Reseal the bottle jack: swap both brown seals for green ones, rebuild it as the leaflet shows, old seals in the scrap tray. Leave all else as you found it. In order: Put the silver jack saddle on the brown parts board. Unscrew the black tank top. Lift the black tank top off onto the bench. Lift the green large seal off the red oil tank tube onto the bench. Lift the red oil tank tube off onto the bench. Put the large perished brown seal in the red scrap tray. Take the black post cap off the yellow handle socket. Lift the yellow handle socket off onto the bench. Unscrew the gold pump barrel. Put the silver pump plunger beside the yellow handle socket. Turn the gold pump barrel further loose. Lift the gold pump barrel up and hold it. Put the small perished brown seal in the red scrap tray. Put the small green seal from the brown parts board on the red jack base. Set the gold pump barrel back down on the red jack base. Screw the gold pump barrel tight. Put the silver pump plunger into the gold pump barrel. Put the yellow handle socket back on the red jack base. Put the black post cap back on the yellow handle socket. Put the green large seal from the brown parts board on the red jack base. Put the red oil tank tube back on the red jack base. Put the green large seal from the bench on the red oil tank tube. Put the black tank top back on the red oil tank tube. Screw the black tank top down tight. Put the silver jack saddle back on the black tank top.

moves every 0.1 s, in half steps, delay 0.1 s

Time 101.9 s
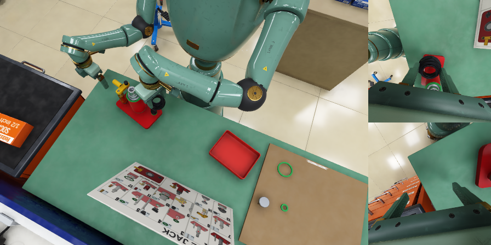C568 R404702384501600501581500441110e460665425 L476670341499600500430499429051e548626320

L555544482501490498500
L554544484501490498500e558534501
L553544483500488500500
L553546483500488500500
L553546483500490500500
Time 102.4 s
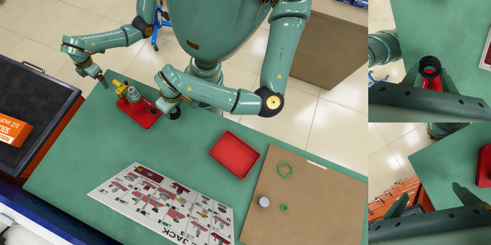C568 R404702384501600501581500441110e460666425 L490682336500600500437500423051e564635319

L550548484500492500500
L540550487500494500500
L530552491
L524552495
L521550496
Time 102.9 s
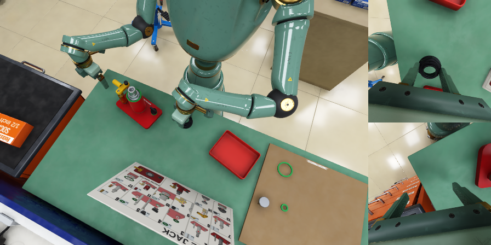C568 R404702384501600501581500441110e460666425 L502696331500600500442500419051e576641322

L517540496
L512528498
L506514500
hold
hold
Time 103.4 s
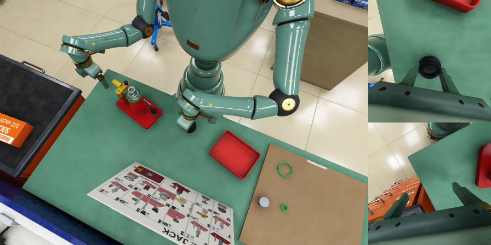C568 R404702384501600501581500441110e460666425 L505705331500600500442500419051e580645325

hold
hold
hold
L499496502
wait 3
L500500500
L500504500
L501506503
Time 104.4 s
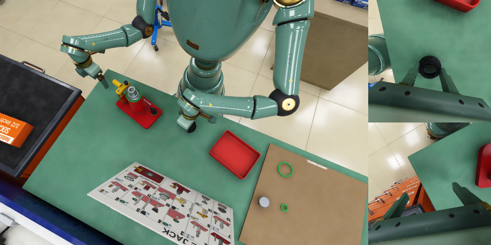C568 R404702384501600501581500441110e460666425 L505705331500600500442500419051e580645325

L501508503
L502508501
L502508501
L502506501
L502504501
